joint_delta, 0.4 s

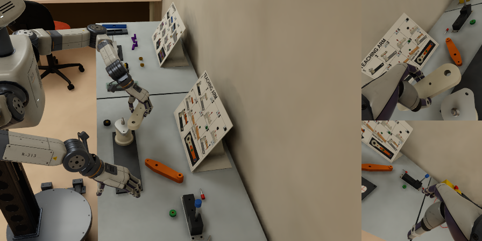R joints 20 125 -40 123 99 -25 19, 407 -467 267, 0 0 -100, 100 0 0, 96, tips 15 -12 123, 21 106 124, 4 106 125, -13 107 122, -28 104 102. L joints 77 35 -87 113 47 -69 61, 525 34 168, -1 -1 -100, -91 41 0, 45, tips 15 -14 124, 24 -74 125, 6 -73 125, -10 -43 56, -22 -42 51. Torso joints 730. Base. Camera 431 -1119 1119, 18 73 -65, 98 -20 6

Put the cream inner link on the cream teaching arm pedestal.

R500500500500500501501500 L528445505561568513432485t501484498i499508499m499507498r500501500l501500500 B500500500
